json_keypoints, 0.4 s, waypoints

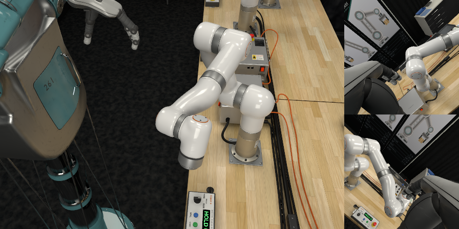R 337 -81 1679, 0 0 -100, 100 0 0, 96, tips 15 -12 123, 21 106 124, 4 106 125. L 368 253 1683, 0 0 -100, -100 0 0, 96, tips 15 12 123, 21 -106 124, 4 -106 125. Camera 568 -720 2088, -10 70 -71, 99 11 -2
{"right": {"points": [337.4, -81.3, 1799.4, 279.3, -81.1, 1679.4, 395.3, -81.2, 1679.3], "thumb": [15.0, -12.0, 123.1], "index": [21.2, 105.6, 124.3], "middle": [4.0, 106.3, 125.3]}, "left": {"points": [368.1, 253.0, 1803.3, 310.2, 252.9, 1683.2, 426.2, 253.0, 1683.3], "thumb": [15.1, 11.9, 123.1], "index": [21.2, -105.6, 124.3], "middle": [4.1, -106.1, 125.3]}}

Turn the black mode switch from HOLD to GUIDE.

{"right": {"points": [337.4, -81.3, 1793.4, 279.3, -81.1, 1673.4, 395.3, -81.2, 1673.3]}, "left": {"points": [368.1, 253.0, 1797.3, 310.2, 252.9, 1677.2, 426.2, 253.0, 1677.3]}}
